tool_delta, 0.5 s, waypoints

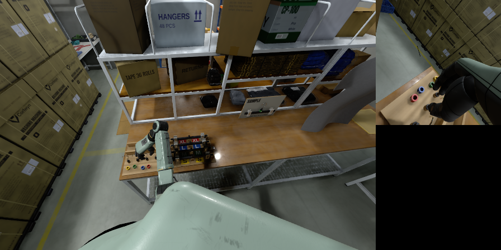R -270 772 412, -6 100 7, -91 -3 -40, 30, tips 19 31 148, 31 80 150, 8 80 149, -13 48 79. Base. Head -69 49. Camera 911, 0 75 66, 100 0 0

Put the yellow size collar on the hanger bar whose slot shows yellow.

R481637548497499438501t500500500i500500500m500501500r500500500 B500500500
